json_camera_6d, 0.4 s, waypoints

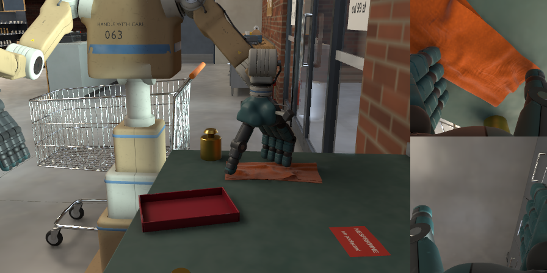R -575 47 1015, 1 96 28, 100 2 -9, 156, tips 0 -96 181, 43 93 184, 14 93 184, -14 93 184, -43 93 184. L 146 63 1101, -1 96 27, -81 15 -56, 140, tips 0 96 180, 43 -70 183, 14 -70 183, -14 -70 183, -43 -70 183. Camera 401, -1 -96 -28
{"right": {"position": [-0.575, 0.047, 1.015], "rotation": [0.093, -0.280, 0.955, 0.996, 0.021, -0.091], "gripper": 0.156, "thumb": [0.000, -0.096, 0.181], "index": [0.043, 0.093, 0.184], "middle": [0.014, 0.093, 0.184], "ring": [-0.014, 0.093, 0.184], "little": [-0.043, 0.093, 0.184]}, "left": {"position": [0.146, 0.063, 1.101], "rotation": [0.581, 0.229, -0.781, -0.814, 0.151, -0.561], "gripper": 0.140, "thumb": [0.000, 0.096, 0.180], "index": [0.043, -0.070, 0.183], "middle": [0.014, -0.070, 0.183], "ring": [-0.014, -0.070, 0.183], "little": [-0.043, -0.070, 0.183]}}

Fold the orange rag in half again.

{"right": {"position": [-0.575, 0.047, 1.016], "rotation": [0.093, -0.281, 0.955, 0.996, 0.021, -0.090], "gripper": 0.156, "thumb": [0.000, -0.096, 0.181], "index": [0.043, 0.093, 0.184], "middle": [0.014, 0.093, 0.184], "ring": [-0.014, 0.093, 0.184], "little": [-0.043, 0.093, 0.184]}, "left": {"position": [0.146, 0.050, 1.097], "rotation": [0.581, 0.230, -0.781, -0.814, 0.147, -0.562], "gripper": 0.141, "thumb": [0.000, 0.096, 0.180], "index": [0.043, -0.070, 0.184], "middle": [0.014, -0.071, 0.183], "ring": [-0.014, -0.071, 0.183], "little": [-0.043, -0.071, 0.184]}}
